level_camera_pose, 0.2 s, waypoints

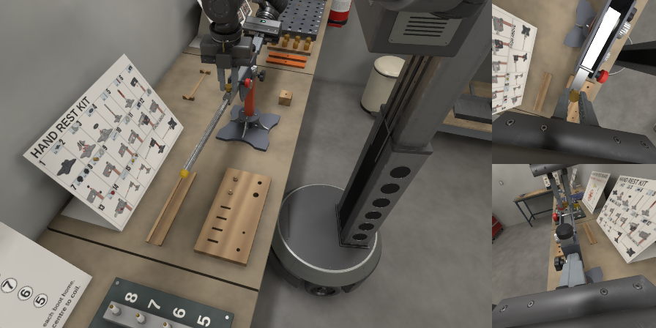R 25 508 836, -30 42 -85, -94 0 33, 0. L -38 472 647, 1 100 2, 99 -1 -13, 18. Base. Camera 771, 1 77 64, 100 -1 0
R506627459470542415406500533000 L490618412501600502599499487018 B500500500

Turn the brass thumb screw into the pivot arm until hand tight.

L490618412501600502583500445012
